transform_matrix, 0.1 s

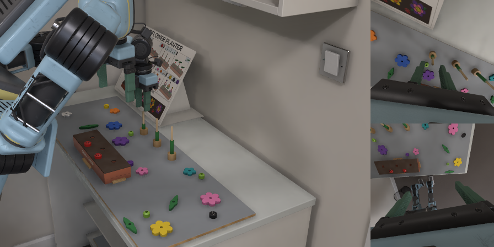R 375 -214 336, 0 0 -100, 0 -100 0, 110. L 654 68 116, 0 0 -100, 0 -100 0, 36. Base. Camera -214 -1161 784, 59 68 -44, 76 -65 1
right matrix: 1.000 0.000 0.001 0.375 0.000 -1.000 0.000 -0.214 0.001 0.000 -1.000 0.336; gripper: 0.110
left matrix: 1.000 -0.001 -0.004 0.654 -0.001 -1.000 -0.003 0.068 -0.004 0.003 -1.000 0.116; gripper: 0.036
base: 0.000 0.000 0.000

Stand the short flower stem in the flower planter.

right matrix: 1.000 0.000 0.000 0.375 0.000 -1.000 0.000 -0.214 0.000 0.000 -1.000 0.336
left matrix: 1.000 0.000 -0.004 0.654 0.000 -1.000 -0.003 0.068 -0.004 0.003 -1.000 0.113
